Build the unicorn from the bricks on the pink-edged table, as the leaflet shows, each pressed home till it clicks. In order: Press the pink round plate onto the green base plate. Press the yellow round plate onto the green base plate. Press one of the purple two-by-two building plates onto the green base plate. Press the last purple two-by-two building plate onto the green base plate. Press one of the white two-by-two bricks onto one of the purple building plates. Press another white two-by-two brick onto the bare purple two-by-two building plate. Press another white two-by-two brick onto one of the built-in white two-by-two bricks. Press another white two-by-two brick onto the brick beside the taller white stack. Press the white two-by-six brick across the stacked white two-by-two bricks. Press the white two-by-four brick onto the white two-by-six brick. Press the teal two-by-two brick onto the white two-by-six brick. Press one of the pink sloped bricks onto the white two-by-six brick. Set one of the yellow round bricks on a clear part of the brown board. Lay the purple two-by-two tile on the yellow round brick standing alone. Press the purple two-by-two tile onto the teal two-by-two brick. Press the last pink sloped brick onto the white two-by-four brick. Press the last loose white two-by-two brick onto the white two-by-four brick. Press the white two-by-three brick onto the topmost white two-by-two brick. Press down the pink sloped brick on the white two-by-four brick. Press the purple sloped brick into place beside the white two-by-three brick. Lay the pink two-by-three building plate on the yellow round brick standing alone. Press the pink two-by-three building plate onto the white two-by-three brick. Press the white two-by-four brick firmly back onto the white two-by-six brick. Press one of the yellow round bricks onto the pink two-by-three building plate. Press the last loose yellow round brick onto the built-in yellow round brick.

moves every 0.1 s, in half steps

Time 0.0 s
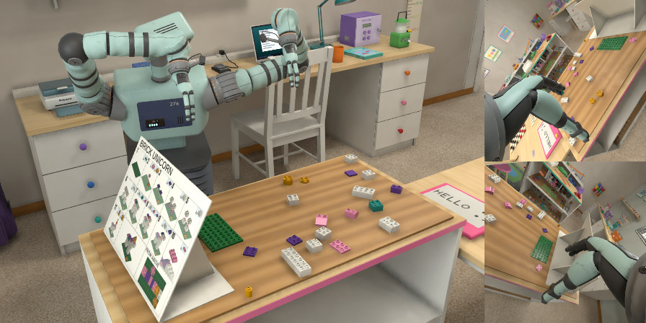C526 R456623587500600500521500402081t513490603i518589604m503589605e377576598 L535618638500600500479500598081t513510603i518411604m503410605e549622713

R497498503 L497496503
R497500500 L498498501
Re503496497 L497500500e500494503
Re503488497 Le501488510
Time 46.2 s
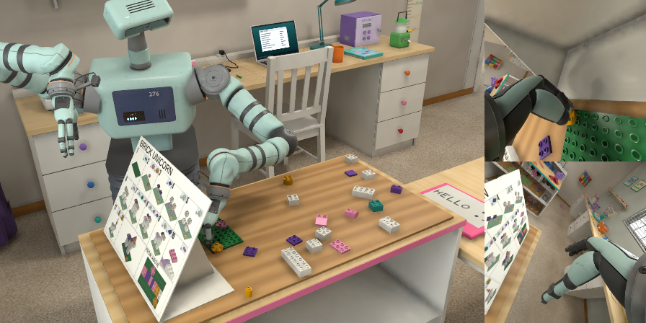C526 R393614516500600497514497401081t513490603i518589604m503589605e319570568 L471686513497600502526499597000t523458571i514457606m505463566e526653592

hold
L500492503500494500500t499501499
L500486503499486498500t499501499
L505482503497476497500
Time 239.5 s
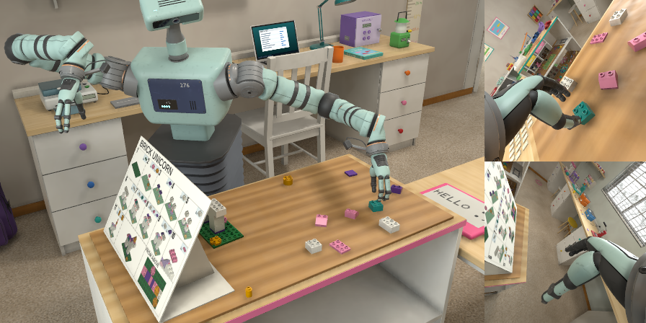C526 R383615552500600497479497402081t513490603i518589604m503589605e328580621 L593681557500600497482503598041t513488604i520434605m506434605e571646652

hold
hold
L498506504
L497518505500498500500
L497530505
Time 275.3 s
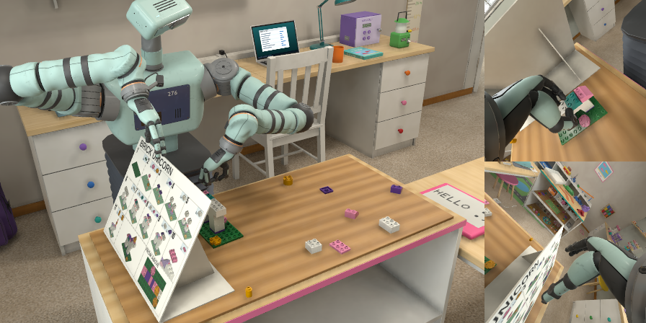C526 R444615509501600498546497411081t513490603i518589604m503589605e357579527 L475664549502598518584489553010t514477590i515444591m505464562e539638606

L457512476500508500500
L478512490
L493506498
hold
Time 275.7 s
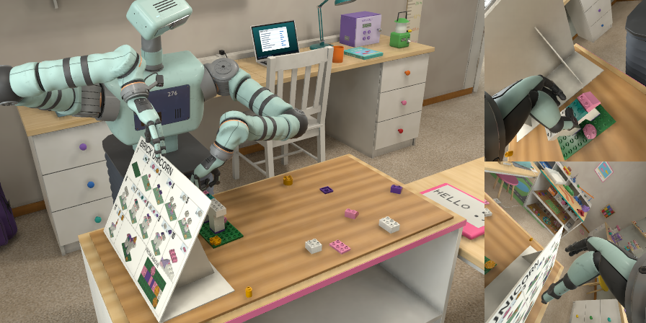C526 R444615509502600498546497411081t513490603i518589604m503589605e357579527 L469667545503598518586489550010t514477590i515444591m505464562e534641600

L500498503
hold
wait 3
L503498503
hold
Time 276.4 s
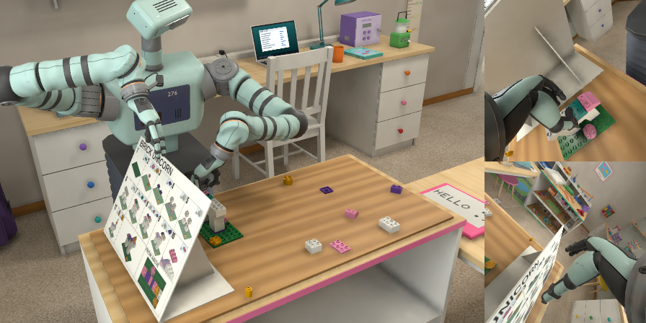C526 R444615509502600498546497411081t513490603i518589604m503589605e357579527 L469667546502598518586489550010t514477590i515444591m505464562e534641600

hold
hold
Lt503499501i499497502m500500501
Lt521488502i499487507m500500512
Lt536473496i501461505m498475538
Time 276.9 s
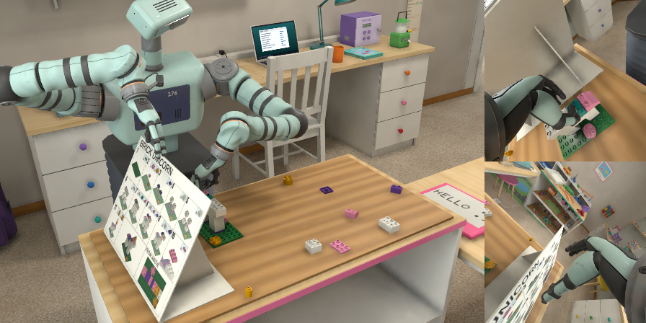C526 R444615509502600498546497411081t513490603i518589604m503589605e357579527 L469667546502598518586489550009t526472593i513436597m505464570e534641601

Lt537459484i503448495m498431537
Lt520452474i508452484m499414512
Lt498458473i508472483m501434489
Lt490474483m501471484
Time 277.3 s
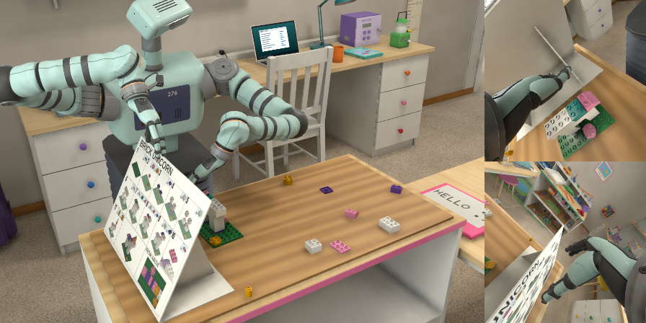C526 R444615509502600498546497411081t513490603i518589604m503589605e357579527 L469667546502598518586489550027t555420566i521381584m504379594e534641601

Lt491490493i501501500m500493494
Lt497505504i495517514m499517510
Lt495518511i492542522m499557512
Lt487530511i494566517m501581485
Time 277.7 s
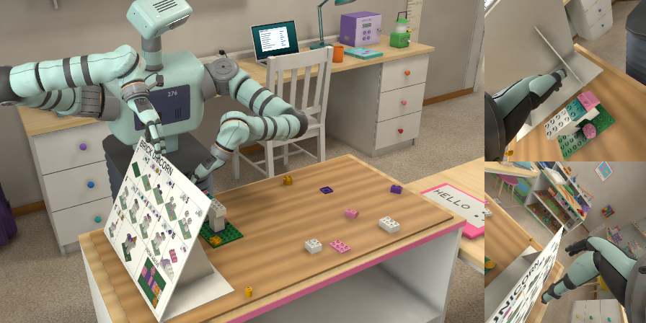C526 R444615509502600498546497411081t513490603i518589604m503589605e357579527 L469667546502598518586489550000t546425571i515411604m503415605e534641601

Lt476537502i497555507m502565462
Lt476532495m502531462
hold
Lt491508496
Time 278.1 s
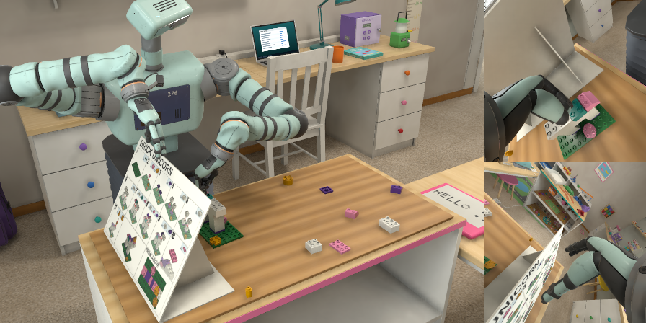C526 R444615509502600498546497411081t513490603i518589604m503589605e357579527 L469667546502598518586489550000t521460569i514455606m505463565e534641601

Lt497503499i500502500m500500497
L496496508493500501500t497503499i501505499
L493496519483500501500
L491498526477502504500
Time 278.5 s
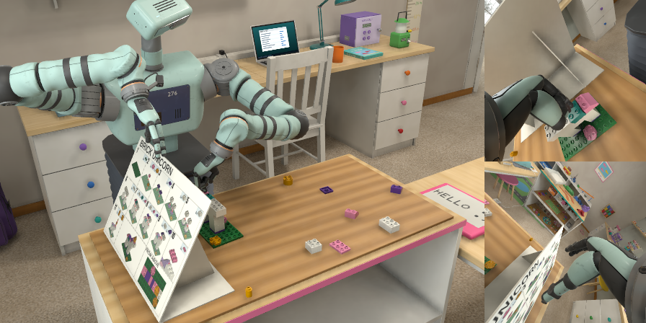C526 R444615509502600498546497411081t513490603i518589604m503589605e357579527 L468667548502600509586494550000t518463567i515459605m505463563e535643603

L489498527477500504500
L491502521484500503500
L495510509
L500514503
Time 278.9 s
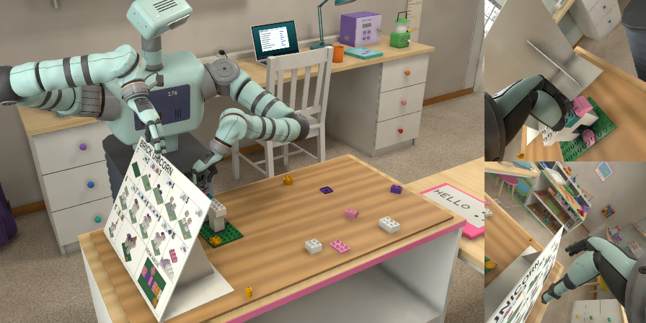C526 R444615509502600498546497411081t513490603i518589604m503589605e357579527 L466668551500600500586500550000t517463567i515460605m505463563e537648608

L500514500
L498512501
L500512503
L503512503
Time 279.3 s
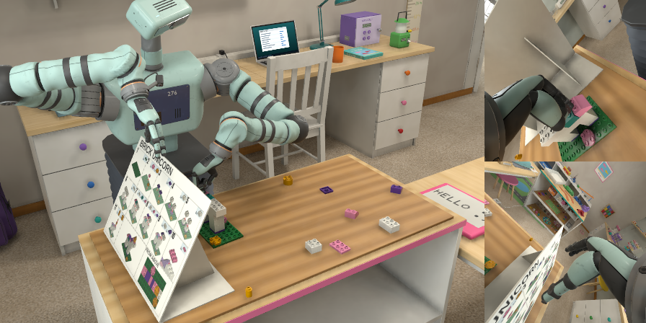C526 R443615509502600498546497411081t513490603i518589604m503589605e357579527 L466670550500600500586501550000t517463567i515461604m505463563e536649609

L503512503
L501508504
L500498506
L501484507
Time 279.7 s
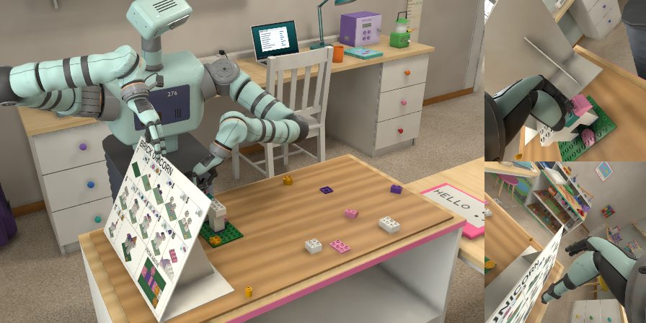C526 R444615509502600498546497411081t513490603i518589604m503589605e357579527 L467670550500600500586500550000t517463567i515461604m505463563e536649609

L500472506i499498501
L498468504
L498474501e499490493
L500482500
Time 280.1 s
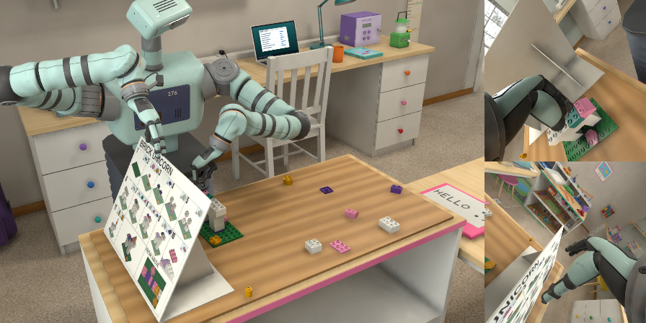C526 R443615509502600498546497411081t513490603i518589604m503589605e357579527 L466664550500600500586500550000t517463567i514460605m505463563e537646607

Li500499500
Li500499500
L500498503
Li500499501
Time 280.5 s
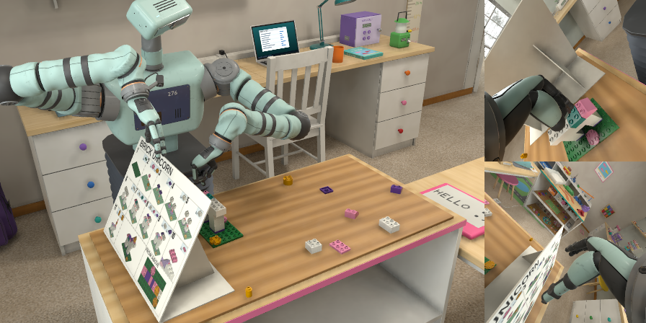C526 R444615509502600498546497411081t513490603i518589604m503589605e357579527 L467664550500600500586500550000t517463567i515462604m505463563e537645607

L498500504
L497506505
L497508505
L497508505
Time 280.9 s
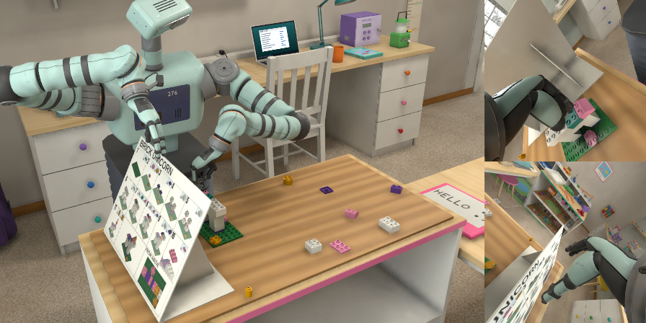C526 R444615509502600498546497411081t513490603i518589604m503589605e357579527 L466666551500600500586500550000t517463567i515460604m505463563e537646607

L498510504
L498512504499500498500
L500514503
L501514502
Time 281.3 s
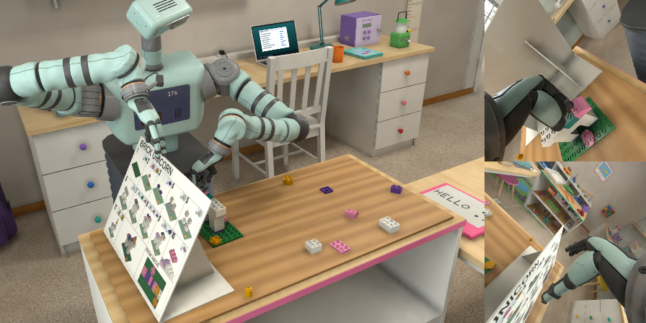C526 R444615509502600498546497411081t513490603i518589604m503589605e357579527 L466669551500600500586500550000t517463567i515460604m505463563e537648608

L500514500
L500514500
L501512502
Li499498501
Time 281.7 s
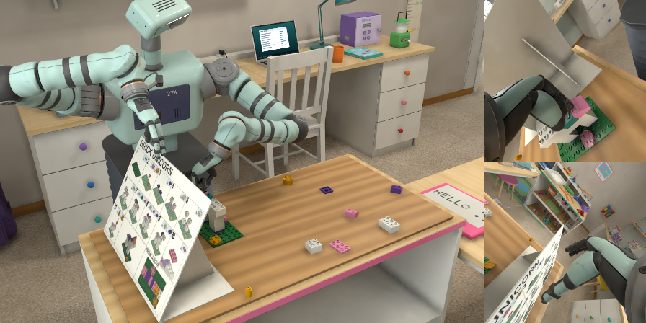C526 R443615509502600498546497411081t513490603i518589604m503589605e357579527 L466670551500600499586500550000t517463567i515462604m505463563e536649609

L503506503
L502494506i499497501
L501482507i499496501
L498470504
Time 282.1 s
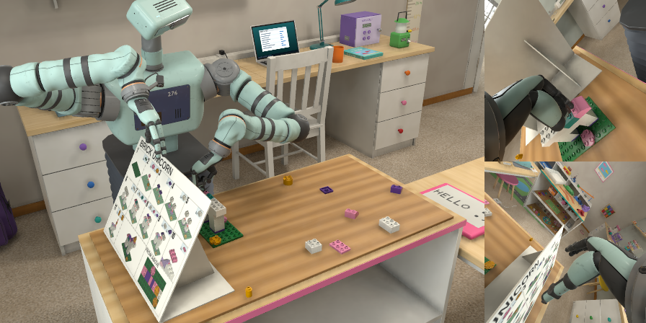C526 R444615509501600498546497411081t513490603i518589604m503589605e357579527 L466668551500600500586500550000t517463567i515461604m505463563e537648608

L500466503
L500472503i500499500
L498484501
L500492500i500499500e496506498
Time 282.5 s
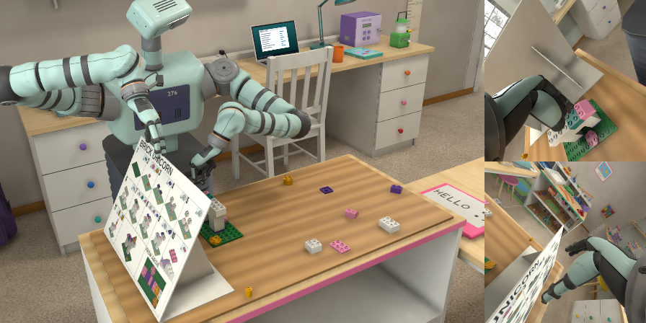C526 R444615509502600498546497411081t513490603i518589604m503589605e357579527 L466664551501600500586500550000t517463568i515462604m505463563e538644607

Li500499500
Li500499500
Li500499500
Lt500499502i499497501
Lt500500512i498486504
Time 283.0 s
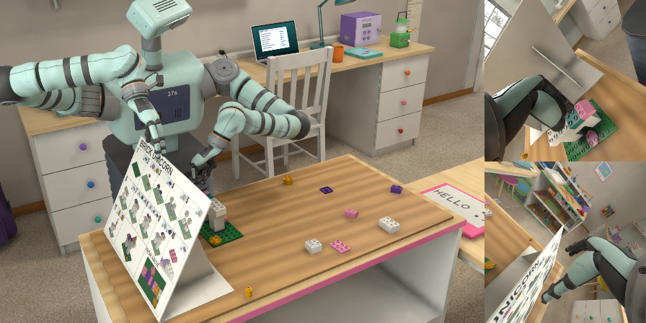C526 R444615509502600498546497411081t513490603i518589604m503589605e357579527 L466664551500600500586500550000t517463568i515462604m505463563e537645607

Lt497513531i497469505
Lt495537534i497460501
Lt496546523i500464498
Li500477497
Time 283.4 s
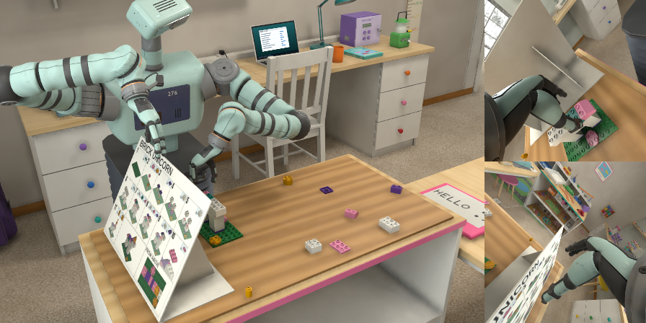C526 R444615509502600498546497411081t513490603i518589604m503589605e357579527 L466664551500600500586500550045t513500605i512421607m505463563e537645607

Lt500514500
Lt500506499i500493498
hold
hold
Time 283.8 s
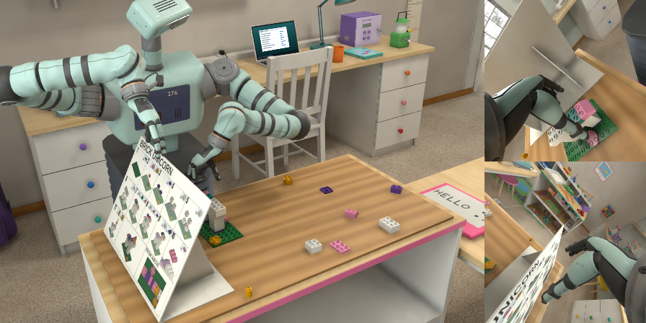C526 R444615509502600498546497411081t513490603i518589604m503589605e357579527 L466664551500600500586500550060t513510603i512412604m505463563e537645607

L515498508500496500500t500493500i500508500
L533498514500490500500t500489497i500511496
L559500524498480501500t500486491i500511493
L580500532498472501500t500487487i500510487
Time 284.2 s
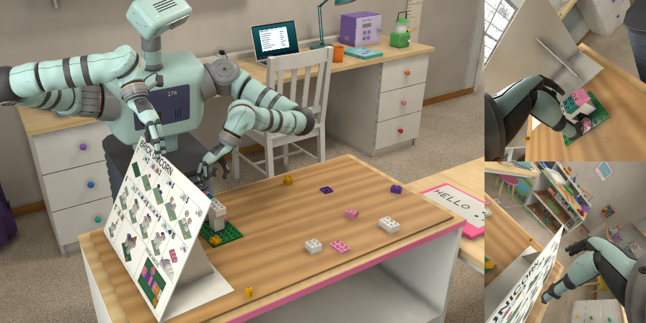C526 R443615509502600498546497411081t513490603i518589604m503589605e357579527 L476664555500600499580501560040t513496599i513425599m505463563e542645614

L591500536500466500500t500489490i500511491
L595502535501462502500t500496497i500504498e537490594
L595502535501458502500t500498499i501501500m500500498e529490596
L595504535502456499500t500498498i500499498m500501500e523482596
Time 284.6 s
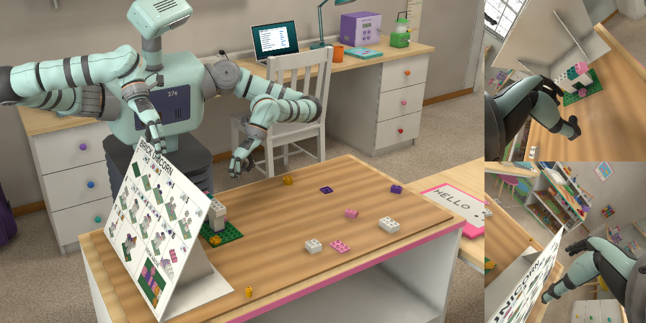C526 R444615509502600498546497411081t513490603i518589604m503589605e357579527 L497665562499600499559501581029t513489592i513432594m505463562e551642636

L595506535502454499500t500498498i500502497e517476595
L592508535500452500500t500497499i500502498m500500501e509476592
L594510534499450498500i500501500e504474588
L595514535499450498500t500498500i500503500m500500499e497474581
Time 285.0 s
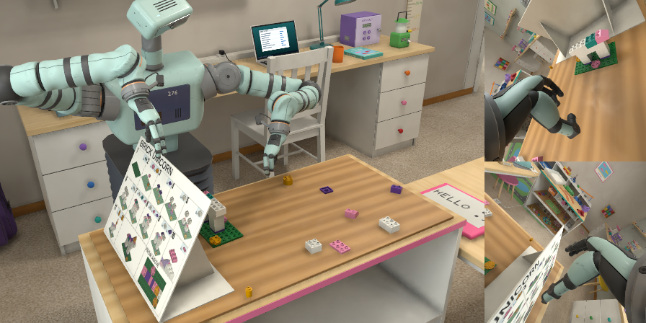C526 R444615509502600498546497411081t513490603i518589604m503589605e357579527 L518667570499600498526502597025t513486591i513433591m505463563e553636657

L592518535502450499500i500502500m501500500e495476572
L592520535502452499500e491480560
L594522534499454498500t500498499i500503499m500500498
L592524535499456498500t500501500i500501500m499500500
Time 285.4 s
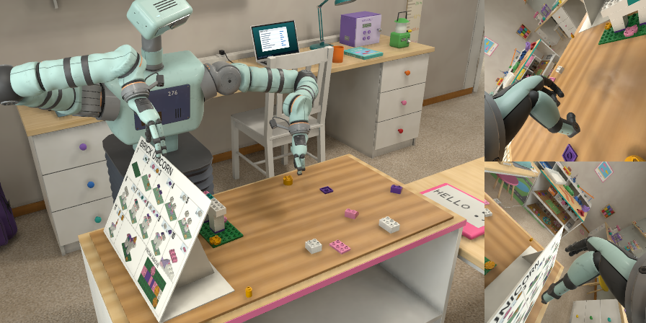C526 R444615509502600498546497411081t513490603i518589604m503589605e357579527 L538672577500600498490502600022t513485590i513436591m505464561e551631673

L591526533500458500500t500499500i500503500m500500499
L590526532502462499500t501501500i500499500m500500501
L580526530500468497500i500499500e488514523
L566524526500476497500t500501500e490518516
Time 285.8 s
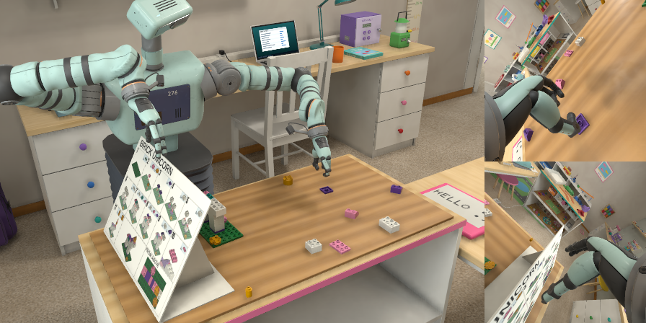C526 R444615509502600498546497411081t513490603i518589604m503589605e357579527 L557678584500600498465502594023t514485590i514436591m505464562e548631680

L545520520500484497500e492520509
L525514511500492500500e497512503
L508506504e499508498
hold
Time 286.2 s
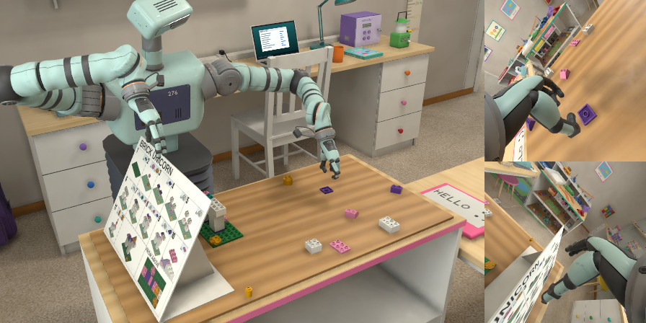C526 R444615509501600498546497411081t513490603i518589604m503589605e357579527 L562681586500600498461502592023t513486590i514436591m505464562e547633682

hold
hold
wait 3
L496494501
hold
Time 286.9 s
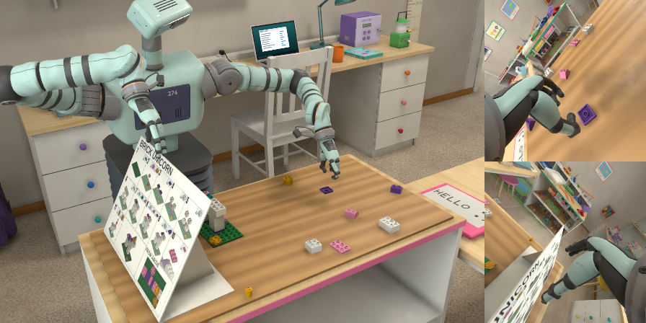C526 R444615509501600498546497411081t513490603i518589604m503589605e357579527 L562681586500600498461502592023t513486590i514436591m505464562e547633682

hold
hold
L494504505506498485500
L489510509514496470500
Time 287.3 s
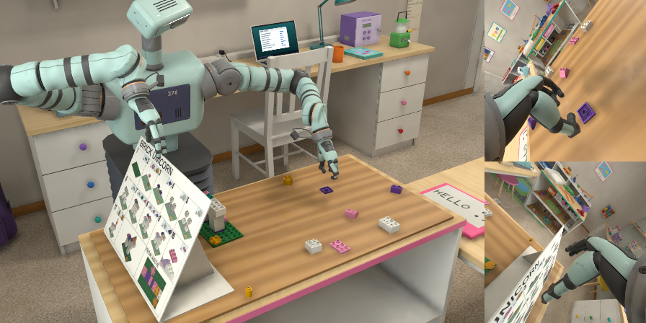C526 R444615509501600498546497411081t513490603i518589604m503589605e357579527 L561682586508600502460502592023t513486590i514436591m505464562e547633682

L490514506516498466500
L494520502513500466500
L497524500513500466500
L498526501514498467500
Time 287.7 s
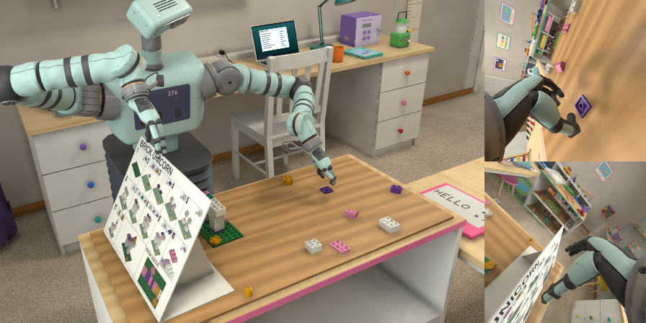C526 R444615509501600498546497411081t513490603i518589604m503589605e357579527 L562687587533594512459502591023t513486590i514436591m505464562e548639677

L496526501514498470500
L496524501512500474500
L497520500506500485500
L498520501
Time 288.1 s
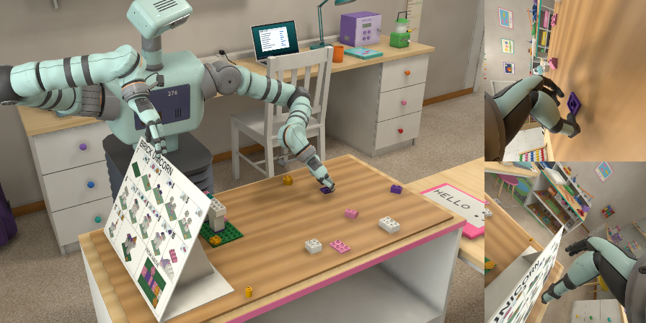C526 R444615509501600498546497411081t513490603i518589604m503589605e357579527 L562692587546587519459502591023t513486590i514436591m505464562e546647673

L497516503
L497514503
hold
L498502501
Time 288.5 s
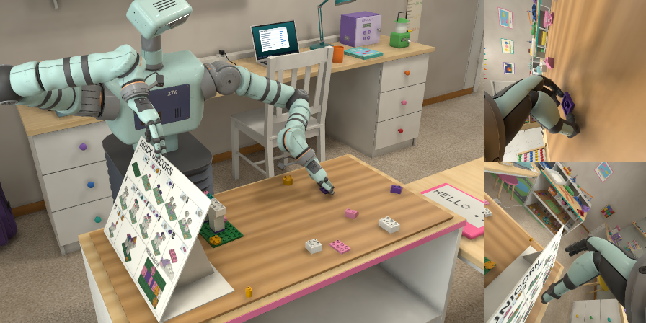C526 R444615509502600498546497411081t513490603i518589604m503589605e357579527 L561695587547586519459502591023t512485590i513436591m505464562e545649673

Lt502496501i501505501
hold
hold
Li500505500
Lt501498500i500505500
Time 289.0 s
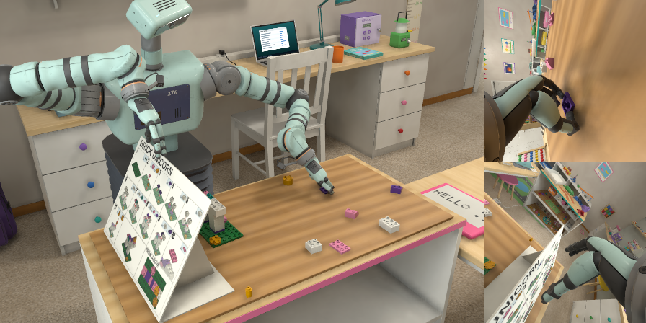C526 R444615509502600498546497411081t513490603i518589604m503589605e357579527 L561695587547586518459503591018t513482590i514440592m505464562e545649673

Lt501497500
L500500503t501500500i500502499
L500496503t501499500i500503499m500500498
L500490503m500500497
L500484503t501497499
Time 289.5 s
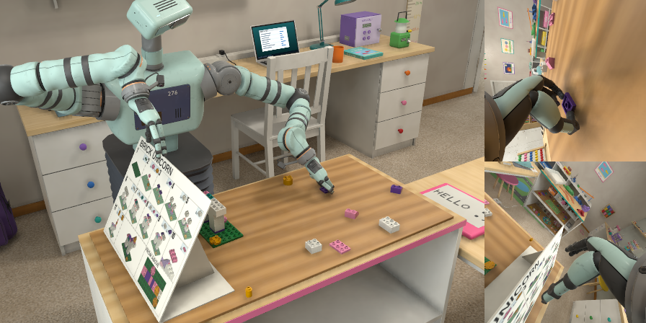C526 R444615509501600498546497411081t513490603i518589604m503589605e357579527 L562694587546587519459502591017t514482591i514441591m505464560e545648673

L498482501m500500497
L498482501t500498499
L498486501
Li501503499
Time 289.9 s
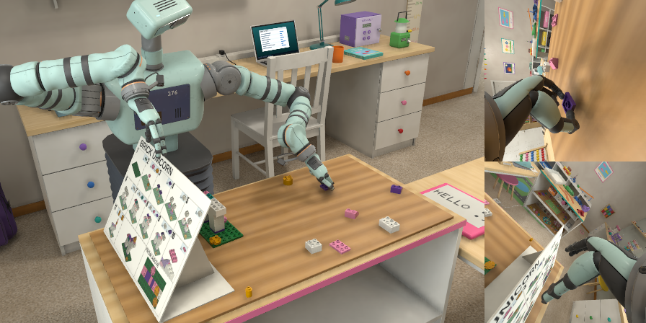C526 R444615509502600498546497411081t513490603i518589604m503589605e357579527 L562692587547587519459502591016t514481590i514441592m505464558e546647673

hold
L498496501
hold
L498496501498500507500
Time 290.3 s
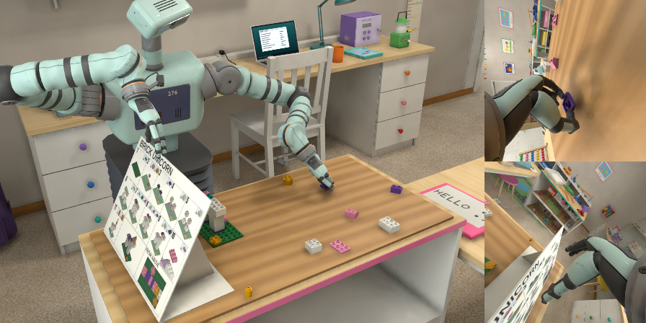C526 R444615509501600498546497411081t513490603i518589604m503589605e357579527 L562692587546587518459502591016t514481590i515441592m505464558e546647673

L498494501494502521500
L500494503489502530500
L500496503484502534500
L500496503484500534500
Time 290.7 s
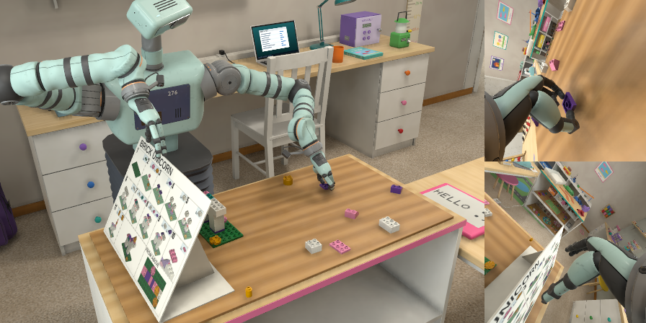C526 R444615509502600498546497411081t513490603i518589604m503589605e357579527 L561692587525596510460501592016t514481590i515441591m505464558e547641677

L500496503486500533500
L498498501486500533500
L500496500484500534500t500499500i500503500
L501496502484502534500t500499500
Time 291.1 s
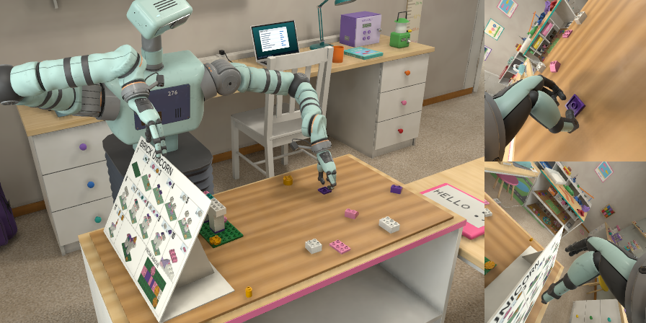C526 R444615509502600498546497411081t513490603i518589604m503589605e357579527 L561692587500600499460501592013t514480590i515445591m505464558e547636681

L500498503485502531500t500499501i499499501m500500505
L500498503485500531500t500497500i500502500m500500504
L498496501486500533500t501498500i500499500m500500504
L498498501486500533500
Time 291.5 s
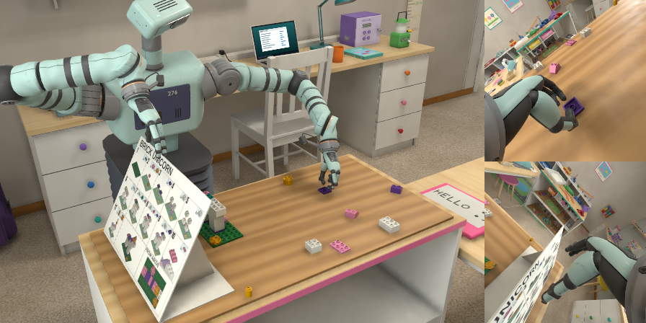C526 R444615509502600498546497411081t513490603i518589604m503589605e357579527 L560692587478597489460501592011t514478590i515445591m505464562e546634684

L500498503484500534500
L500498503484500534500
L498498501486500533500
L497496500486500533500
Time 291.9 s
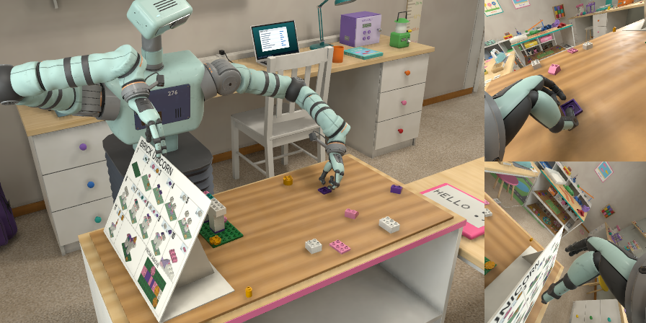C526 R444615509501600498546497411081t513490603i518589604m503589605e357579527 L560692586452585477460501591011t515477590i515444591m505464562e544641684

L497496500484502534500
L498498501483502533500
L498498501485500531500
L497498500486500533500
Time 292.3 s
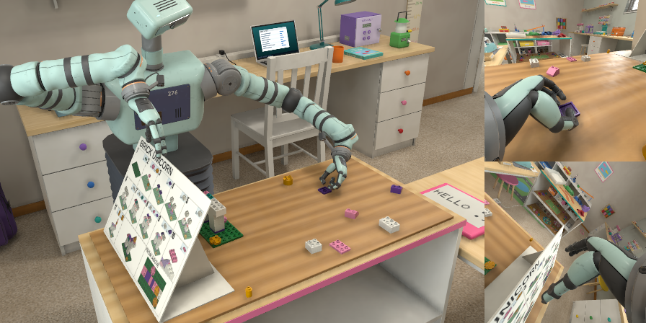C526 R444615509501600498546497411081t513490603i518589604m503589605e357579527 L559691586432566469460502592011t515477590i515444591m505464562e541651682

L497498500486500533500
L498498501489500525500
L498496501495500512500
hold
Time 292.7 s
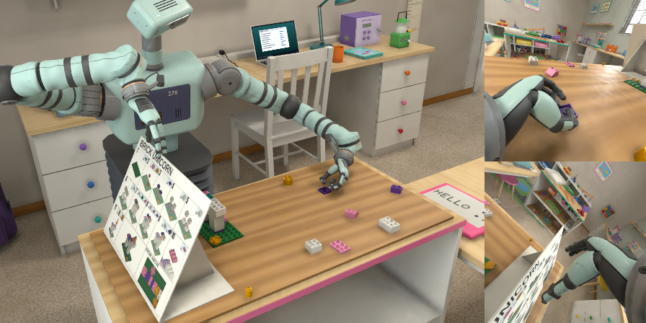C526 R444615509501600498546497411081t513490603i518589604m503589605e357579527 L559691586423553465460502591011t515477590i515444591m505464562e539656679

hold
L496484501507500484500
L493472501514500470500
L490468503516500466500
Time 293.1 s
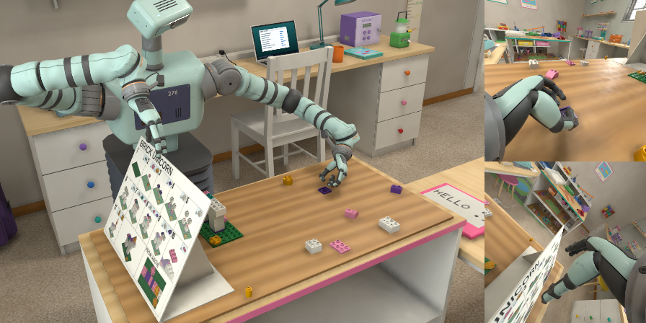C526 R444615509501600498546497411081t513490603i518589604m503589605e357579527 L559688586432566469460502592011t515477590i515444591m505464562e540651682

L487468503513498466500
L487470503513498466500
L487472506516500466500
L484476506516500466500
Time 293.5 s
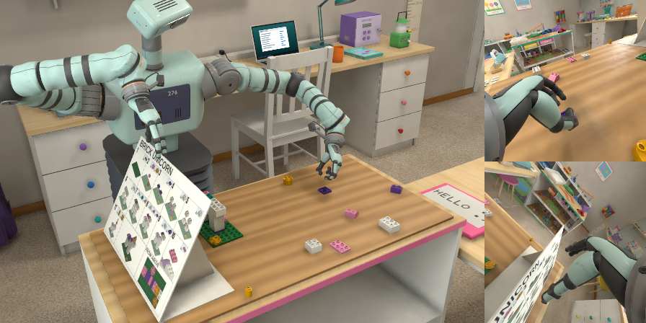C526 R444615509501600498546497411081t513490603i518589604m503589605e357579527 L557683587452585477460502591011t515477590i515444591m505464562e544637687

L480478507516498466500
L476480509516498466500
L475484511516500466500
L473488512516502466500
